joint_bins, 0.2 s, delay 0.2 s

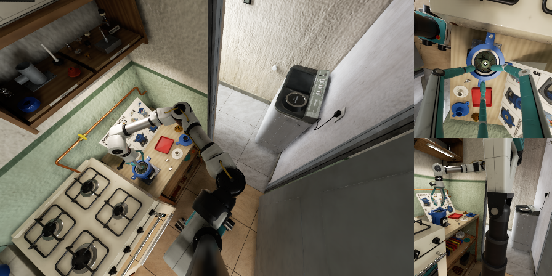R joints 90 25 -102 80 -88 78 -113, 558 -35 994, -1 -1 -100, 98 -21 -1, 46, tips 0 -29 200, 26 14 200, -25 14 200. Torso joints 479. Base. Camera 19 -56 1984, 28 -36 -89, -78 -62 0

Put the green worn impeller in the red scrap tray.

127 127 128 127 127 127 128 65 128 128 128 128 128 128 128 128 128 128 128 128 128
